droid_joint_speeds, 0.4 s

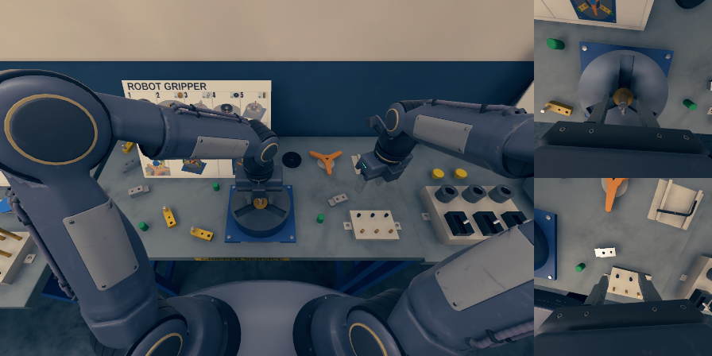R joints -20 12 -26 110 -17 58 -16, 395 -274 123, 0 0 -100, 34 -94 0, 53. L joints -31 33 4 108 -24 53 51, 376 17 83, 0 0 -100, 0 -100 0, 48. Torso joints 503. Base. Head 0 54. Camera 46 -1 646, 58 0 -81, 0 -100 0

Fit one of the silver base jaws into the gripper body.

[0.00, 0.00, 0.00, 0.00, 0.00, 0.00, 0.00, 0.51, 0.21, -0.40, 0.08, -0.09, 0.07, 0.41, -0.63, 0.66, 0.000, 0.000, 0.000, 0.000, 0.00, 0.00]
